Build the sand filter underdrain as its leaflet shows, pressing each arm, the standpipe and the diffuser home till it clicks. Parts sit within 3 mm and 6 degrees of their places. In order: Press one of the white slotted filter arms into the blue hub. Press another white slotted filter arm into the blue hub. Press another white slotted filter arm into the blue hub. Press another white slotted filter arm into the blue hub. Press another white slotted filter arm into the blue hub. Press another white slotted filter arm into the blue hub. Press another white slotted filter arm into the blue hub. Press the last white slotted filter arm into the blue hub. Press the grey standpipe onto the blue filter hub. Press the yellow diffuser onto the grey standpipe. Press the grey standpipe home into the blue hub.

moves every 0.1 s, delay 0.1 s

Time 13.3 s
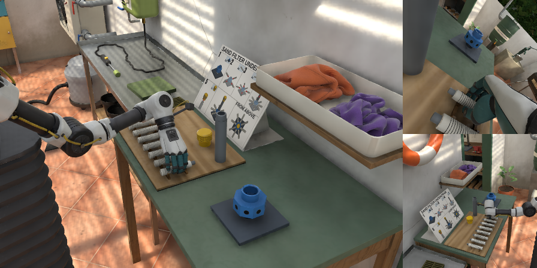C532 R479699520500600499545499411019t515530624i521563626m504564626r487564622l472559609e403653495

R497492500i500486495m501493497
R497486501
R498480501
R499477500
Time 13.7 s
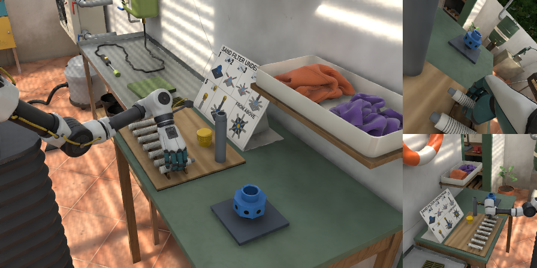C532 R479696520500600499545500411018t516530624i521562626m505563625r488564622l472559609e403653495

R499474499
R499479499
R499488500
hold
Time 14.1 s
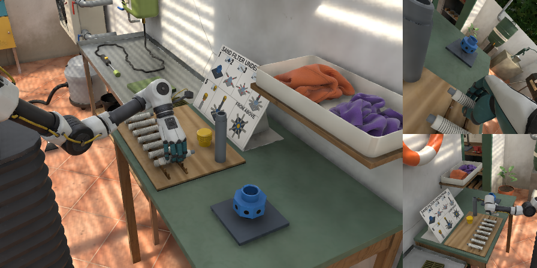C532 R479687520500600500545500411018t516530624i522562625m505563625r488563622l472558609e403652496

hold
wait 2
R507489494499493499500
R518480487498485498500
R533477477498479497500
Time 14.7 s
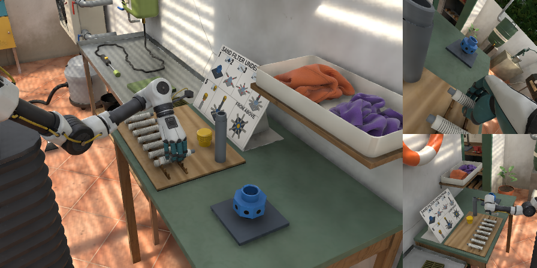C532 R480686519500600499548499412018t516530624i522562625m505563625r488563622l472558609e403652496

R542481469498477497500
R546483465499476497500
R546483465500475497500
R547482465501473498500
